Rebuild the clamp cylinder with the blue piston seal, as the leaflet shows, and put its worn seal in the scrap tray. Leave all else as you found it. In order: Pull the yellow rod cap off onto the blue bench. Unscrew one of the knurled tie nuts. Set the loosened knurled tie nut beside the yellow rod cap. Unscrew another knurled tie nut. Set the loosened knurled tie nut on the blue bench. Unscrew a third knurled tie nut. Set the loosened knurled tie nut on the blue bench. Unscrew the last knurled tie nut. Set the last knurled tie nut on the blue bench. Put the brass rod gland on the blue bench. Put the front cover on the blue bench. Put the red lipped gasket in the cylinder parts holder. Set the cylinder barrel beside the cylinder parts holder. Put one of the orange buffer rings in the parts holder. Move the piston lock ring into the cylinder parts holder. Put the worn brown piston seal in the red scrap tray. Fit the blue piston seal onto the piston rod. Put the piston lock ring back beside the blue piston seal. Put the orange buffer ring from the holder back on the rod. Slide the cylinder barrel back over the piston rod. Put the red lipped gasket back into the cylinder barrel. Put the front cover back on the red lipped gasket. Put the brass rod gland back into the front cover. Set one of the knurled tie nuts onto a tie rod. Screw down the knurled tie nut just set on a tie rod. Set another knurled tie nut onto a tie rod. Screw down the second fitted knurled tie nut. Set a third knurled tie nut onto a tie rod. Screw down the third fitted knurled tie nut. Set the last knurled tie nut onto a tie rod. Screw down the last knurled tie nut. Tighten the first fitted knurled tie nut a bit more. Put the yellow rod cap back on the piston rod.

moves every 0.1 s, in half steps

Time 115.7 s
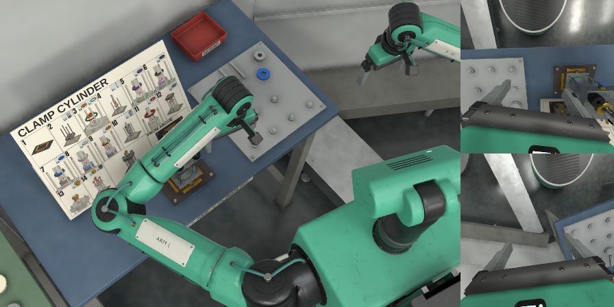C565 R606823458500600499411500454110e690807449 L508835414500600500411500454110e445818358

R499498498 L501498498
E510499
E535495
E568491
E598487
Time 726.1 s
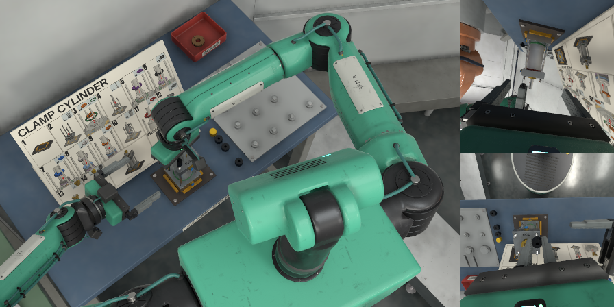C565 R477821391501600499434500425020e559757435 L456827385573520565433501574109e380776273

R507504498
R504504499
R503504499
R503502499
R503500499
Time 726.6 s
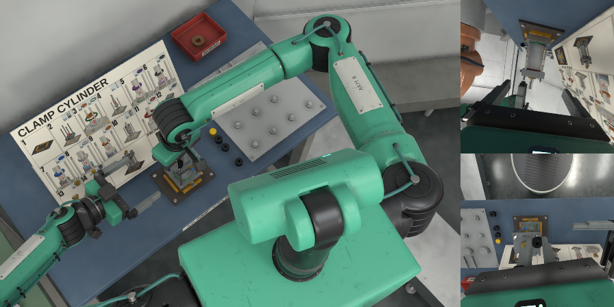C565 R477823391501600499434500425020e559758435 L456827385573520565433501574109e380776273

R503500499
hold
hold
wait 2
R504500499501500503500
hold
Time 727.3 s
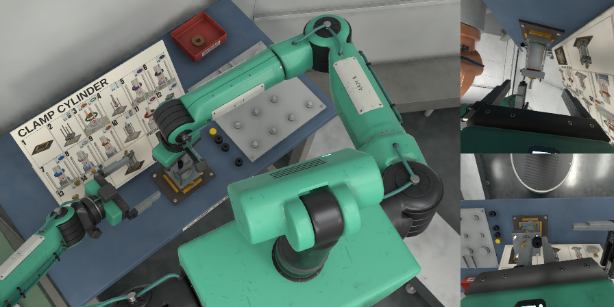C565 R477823391500600499434499425020e559758435 L456827385573520565433501574109e380776273

R502502501
R502502501
hold
R504500499
R504500499
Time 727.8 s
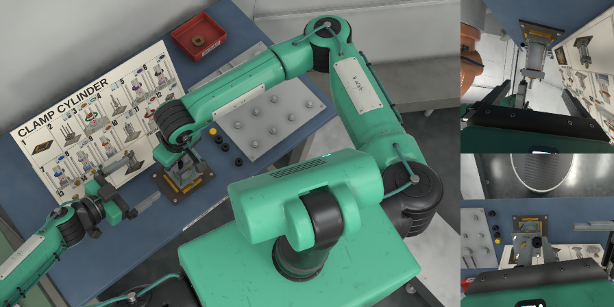C565 R477824391500600499434499425020e559758435 L456827385573520565433501574109e380776273

R503502499
R503502499
hold
R503500499
hold
R503500497
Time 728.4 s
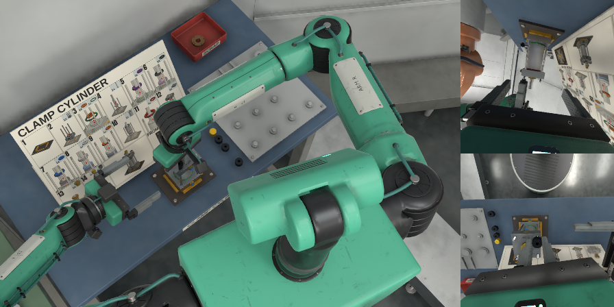C565 R477825391500600499434499425020e559759435 L456827385573520565433501574109e380776273

R503500497
R503502499
hold
hold
R503500499
hold
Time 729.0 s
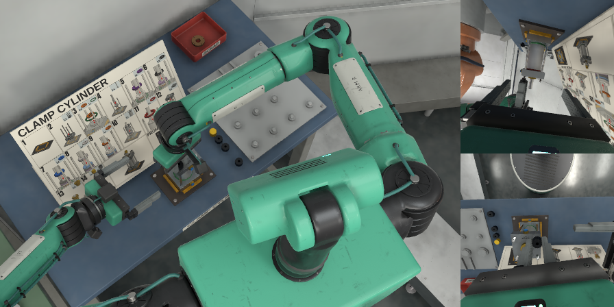C565 R477825391500600499434499425020e559759435 L456827385573520565433501574109e380776273

R502502501
hold
R503502499
R503502499
hold
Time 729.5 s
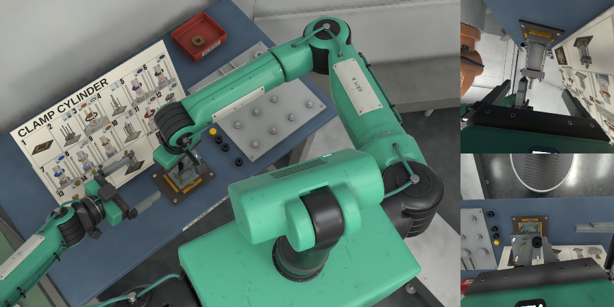C565 R477826391500600499434499425020e559760434 L456827385573520565433501574109e380776273

R503500499
hold
R502502501
hold
R503498499
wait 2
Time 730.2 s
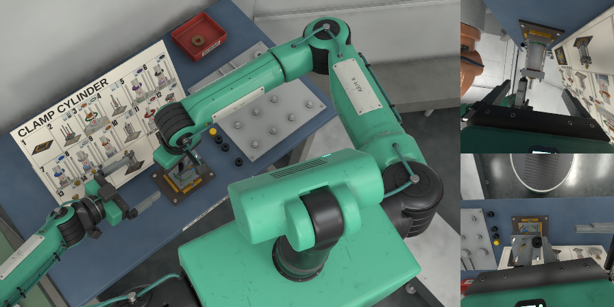C565 R477826391500600499434499425020e559760434 L456827385573520565433501574109e380776273

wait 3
R503500499
R503502499500506500500
R503502499500532500500
R504502499500562500500
R504502499500588500500
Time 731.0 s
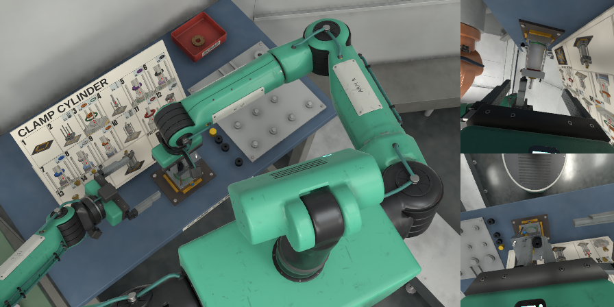C565 R477826391500600500419499442020e560761434 L456827385573520565433501574109e380776273

R504502499500606500500
R504502499500614500500
R503502499499616502500
R503502499499616502500
R504502499499616502500
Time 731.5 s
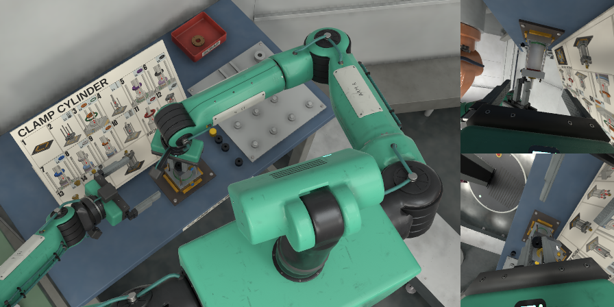C565 R477826391499600500407499538020e561768433 L456827385573521565433501574109e380776273

R504502499499612502500
R504502499499602502500
R504502499500564500500
R503502499500524500500
hold
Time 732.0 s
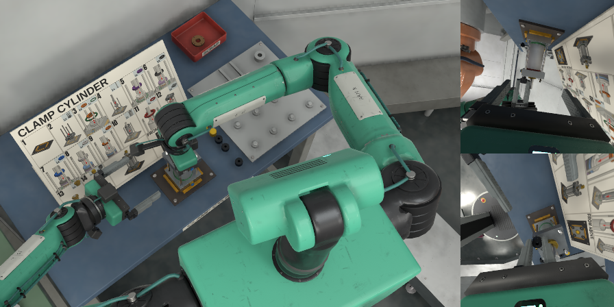C565 R477826391499600500452499588020e562773431 L456827385573520565433501574109e380776273

hold
R503498499
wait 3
R503498499500500500515
R503498499500500500507
R503498499500498500500
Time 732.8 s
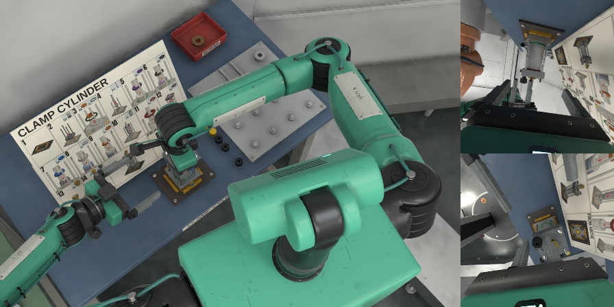C565 R477826391499600500452499588027e561773431 L456827385573520565433501574109e380776273

R502500501500476500500
R502500501500446500500
R502500501500416500500
R504498499500396500500
R504498499500388500500
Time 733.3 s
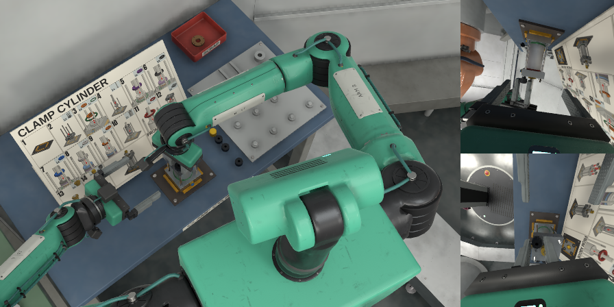C565 R477827391499600500413499549027e561768433 L456827385573520565433501574109e380776273

R502496501500386500500
R502498501500386500500
R502498501500386500500
R503498499500388500500
R503496499500396500500
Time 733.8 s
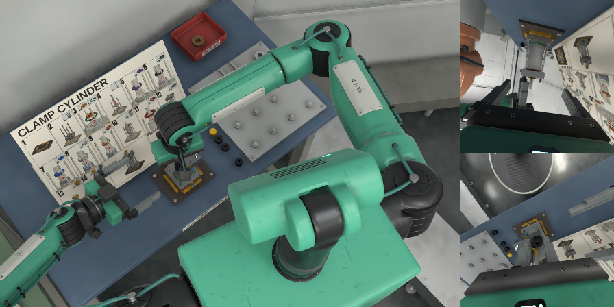C565 R477827392500600499413499450027e560761434 L456827385573520565433501574109e380776273

R504498499500430500500
R503498499500470500500
hold
R503498499500500500487
hold
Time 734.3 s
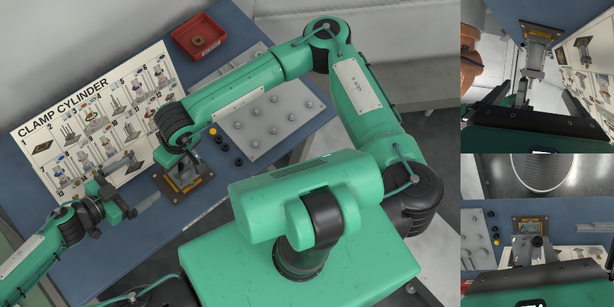C565 R477826391500600499434499425020e559759435 L456827385573520565433501574109e380776273

hold
hold
R504498501500502500492
R504498501500526500500
R504500501500556500500
R504500499500584500500
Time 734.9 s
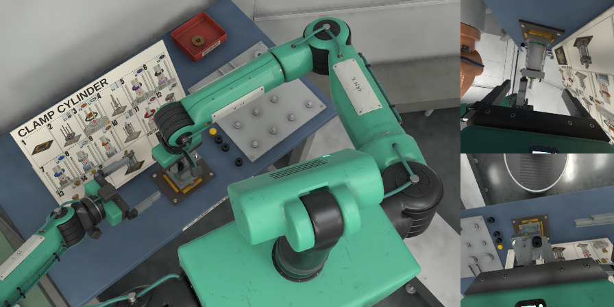C565 R477826391500600499420500439020e559760434 L456827385573520565433501574109e380776273

R503500499500604500500
R503500499499612502500
R503500499499614502500
R503500499500616500500
R503500499500616500500
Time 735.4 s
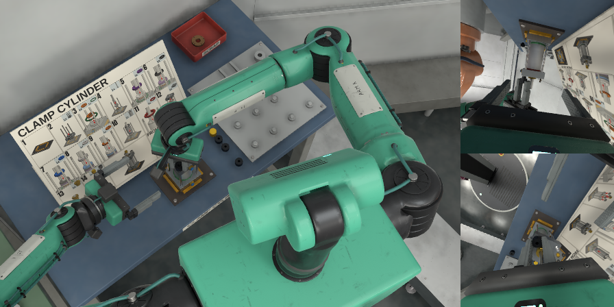C565 R477826392500600499406500534020e561767433 L456827385573520565433501574109e380776273

R503500499499610502500
R503500499499604502515
R501500498500572500507
R501500498500530500500
hold
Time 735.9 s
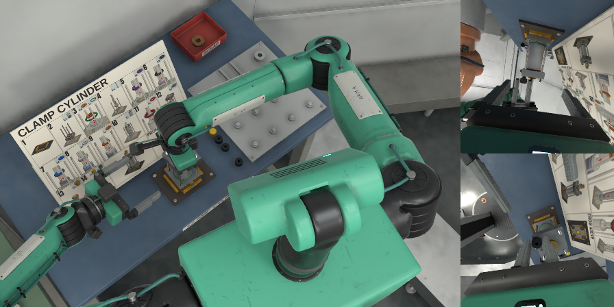C565 R477827392499600500453500588027e561772432 L456827385573520565433501574109e380776273

hold
R504498499500474500500
R504498499500444500500
R502498501502416501500
R503498499502396501500
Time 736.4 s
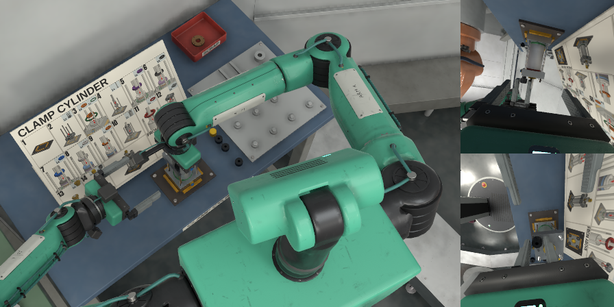C565 R477827392499600500425499566027e561769433 L456827385573520565433501574109e380776273

R503498499500386500500
R503498499500386500500
R502498501500386500500
R503498499500386500500
R503496499500388500500
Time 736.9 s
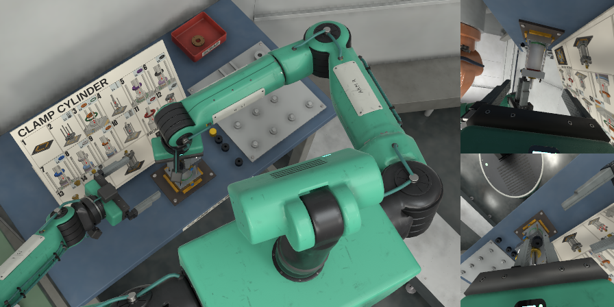C565 R477827392499600500405499469027e560762434 L456827385573520565433501574109e380776273

R503498497500394500500
R503498499500430500500
R503500499500470500500
hold
R503498499500500500487
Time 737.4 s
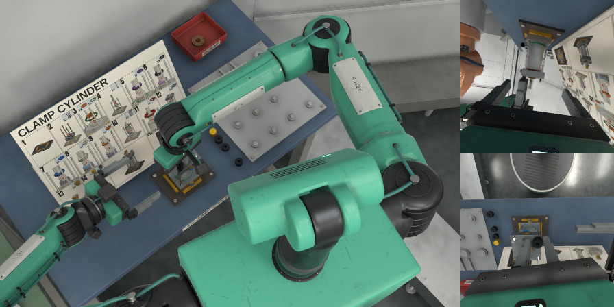C565 R477827391500600499434499425027e559759435 L456827385573520565433501574109e380776273

hold
hold
hold
R504498499500502500500
R503498499500526500492
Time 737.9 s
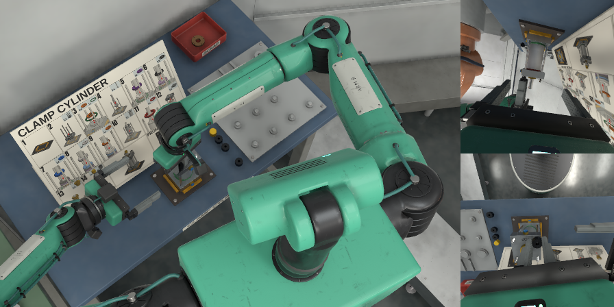C565 R477827391500600499432499427020e559759435 L456827385573520565433501574109e380776273

R503498499500556500500
R503498499500584500500
R503498499500602500500e506530496
R503500499500612500500
R503500499499614502500
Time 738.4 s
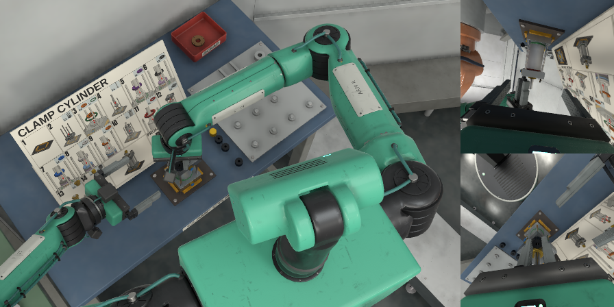C565 R477827391500600500400500504020e560764434 L456827385573520565433501574109e380776273

R503500499499614502500
R503500499500614500500
R501500498500612500500
R501500498499606502500
R503500499499572502500
